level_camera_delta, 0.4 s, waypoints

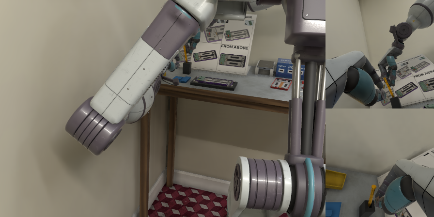R 131 323 1567, -10 99 3, -69 -10 72, 0, tips 22 49 152, 25 63 154, 9 56 78. L 70 347 1433, 44 36 82, 4 91 -42, 0, tips 22 -45 154, 25 -71 155, 9 -55 93. Base. Camera 1254, 1 37 93, 100 -3 0

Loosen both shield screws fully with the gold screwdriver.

R499497499505500493500t500494501i499509501m500499512 L500500500500500500501t500500500i500500501m500499500 B500500500
